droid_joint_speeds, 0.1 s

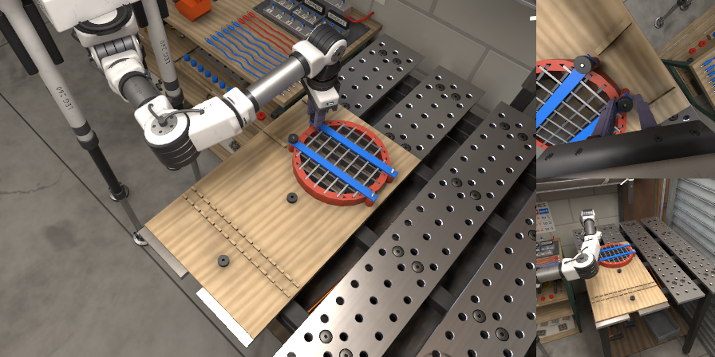R joints 11 98 -79 101 -80 99 -161, 619 322 65, 0 0 -100, -95 30 0, 33. Torso joints 640. Base. Camera 1077 -176 859, -41 32 -85, 60 80 1

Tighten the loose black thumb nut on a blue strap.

[0.01, 0.10, -0.09, -0.01, 0.09, -0.10, 1.77, 1.00, 0.000, 0.000, 0.000, 0.00]
